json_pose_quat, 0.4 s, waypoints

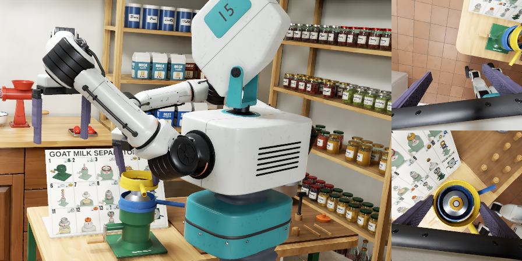R 467 5 1041, 11 -32 -94, -94 -34 0, 114. L 426 310 1208, 0 0 -100, 0 -100 0, 128. Base. Camera -799 1010 1530, 70 -69 -20, -69 -72 8
{"right": {"position": [0.467, 0.005, 1.041], "rotation": [0.101, 0.806, -0.566, 0.141], "gripper": 0.114}, "left": {"position": [0.426, 0.310, 1.208], "rotation": [0.000, 1.000, 0.000, 0.000], "gripper": 0.128}, "base": [0.000, 0.000, 0.000]}

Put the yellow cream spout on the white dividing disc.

{"right": {"position": [0.467, 0.005, 1.007], "gripper": 0.105}, "left": {"position": [0.426, 0.310, 1.207]}}
